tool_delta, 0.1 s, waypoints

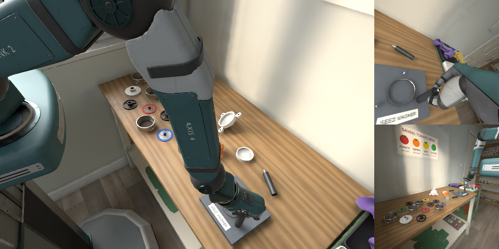R 159 615 243, 0 100 0, 99 0 -15, 8, tips 14 30 124, 17 61 126, 7 44 70. Camera 718, 0 72 69, 100 0 0

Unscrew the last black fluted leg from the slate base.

R500500501500500500492t499511498i501489496m500500500
